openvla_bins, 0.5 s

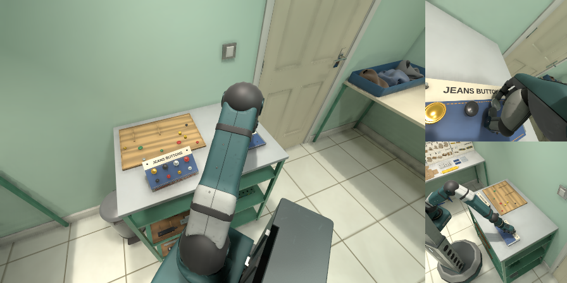R 179 -17 1025, 0 70 72, 34 -68 65, 11, tips 18 28 107, 18 64 108, 7 44 69. Base. Head -60 46. Camera 748, 0 -70 -72

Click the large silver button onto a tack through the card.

129 130 130 128 128 128 23 128 128 128 128 128 128 128 128 128 128 128 128 128 128
